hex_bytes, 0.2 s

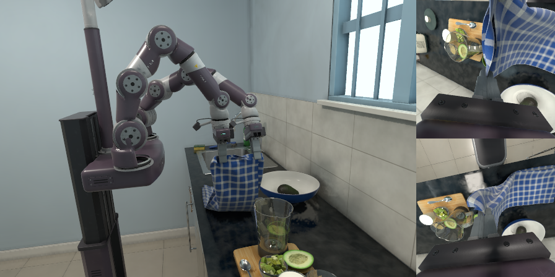R 38 306 924, 2 100 0, -14 0 99, 4. L 172 314 953, 6 90 -43, -13 43 89, 4. Camera 1513, -1 24 97, 100 6 0

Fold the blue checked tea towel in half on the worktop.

81780984C800800800FFF815823852800800800FFF
